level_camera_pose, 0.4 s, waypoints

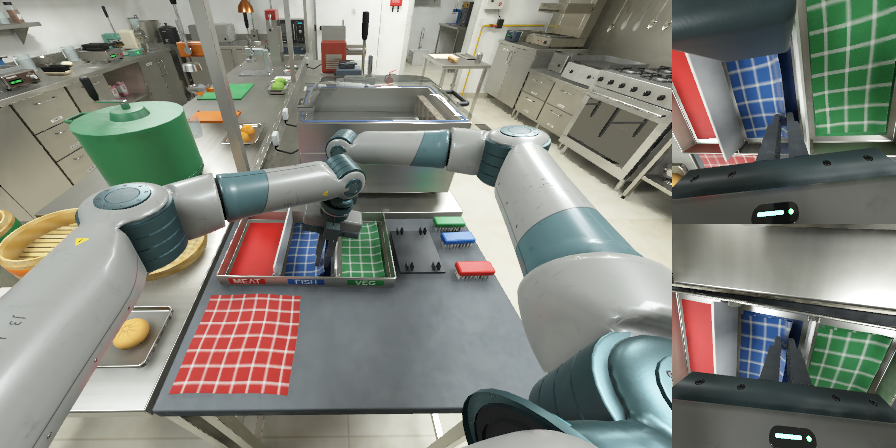R -36 520 575, -20 98 0, 98 20 -2, 11. L -37 521 445, -20 98 0, 98 20 -2, 11. Base. Camera 549, 0 66 75, 100 0 0
R491630394480598500598520498011 L491630361480598500598520498011 B500500500

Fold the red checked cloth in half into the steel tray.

R490609392500600500600500498011 L489609359500600500600500498011
